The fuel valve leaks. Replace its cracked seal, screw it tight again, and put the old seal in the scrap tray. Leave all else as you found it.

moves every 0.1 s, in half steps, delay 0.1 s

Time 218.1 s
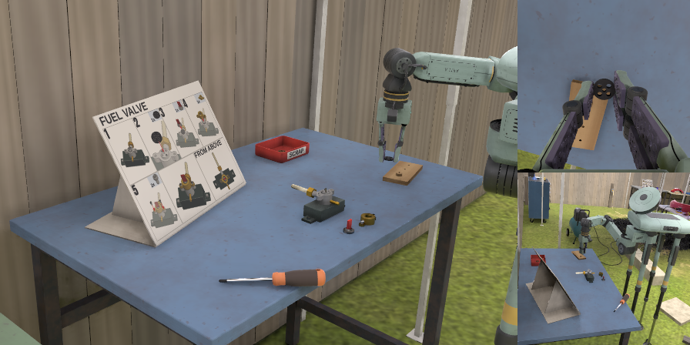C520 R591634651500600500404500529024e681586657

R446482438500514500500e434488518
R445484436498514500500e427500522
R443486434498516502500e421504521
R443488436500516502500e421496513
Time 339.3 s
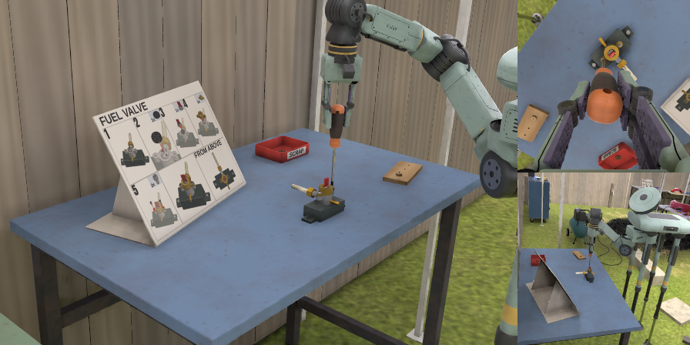C520 R549599606500600500400500500032e620570652

R500502502500598498500e502498500
R500502500500598500500e502498500
R500502500500600500500e498504502
R500502500500600498500e498504500
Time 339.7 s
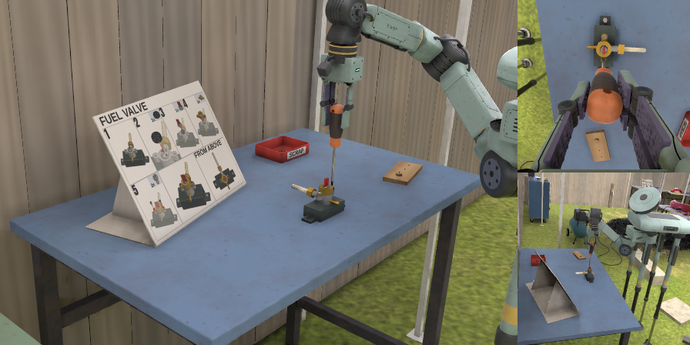C520 R549599607499600500428500569032e620570652

R500502500500598498500e500502500
R500502500500598500500e500500502
R500502500500602500500e502500502
R500502502500598500500e500502502
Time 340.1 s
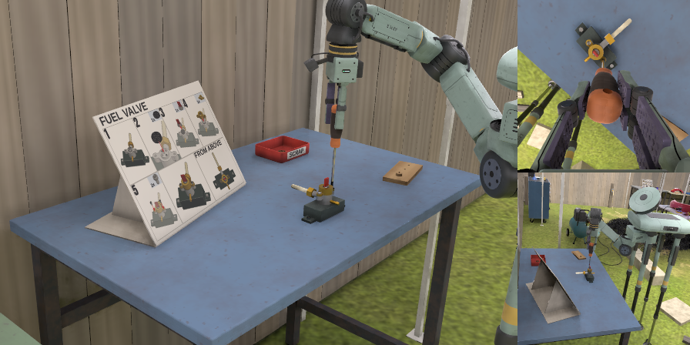C520 R549599607500600500496500600032e620570652

R500502502500598500500e497508503
R500502500500600500500e502498500
R500502500500600500500e503494497
R500502500500600500500e498502502
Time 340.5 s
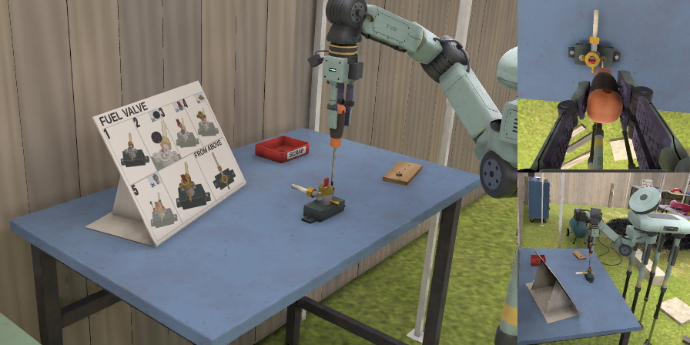C520 R549599607500600500566500575032e620570652

R500502500498600500500e497508505
R500502500498600500500e504498499
R502502498500600500500e504498499
R500502498500596500500e509490496
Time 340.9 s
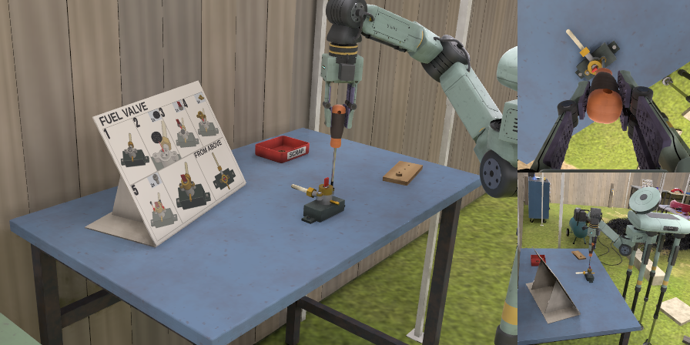C520 R549599607500600500600500509032e621570652

R500502500498572500500
R500502500498548500500
R500500500500516500500
R498498500500496500500
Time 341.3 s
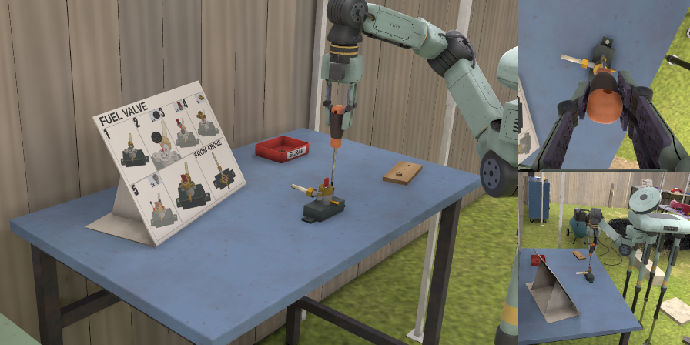C520 R549599607499600500589500455032e623566650

R500494500500492500500
R500492500500494500500
R500492500
R500494500500498500500
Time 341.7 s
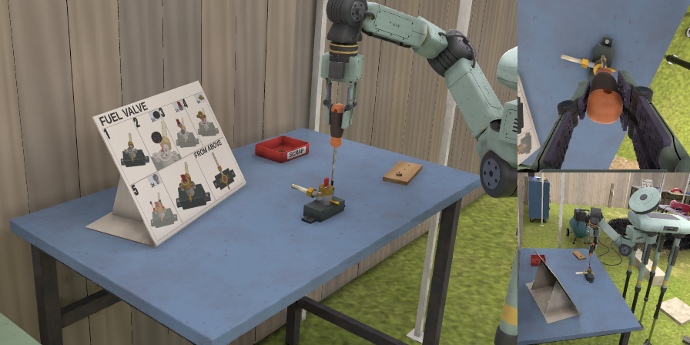C520 R549598607500600500591500457032e623566650

hold
R500498500
hold
hold
R500500500500456500500
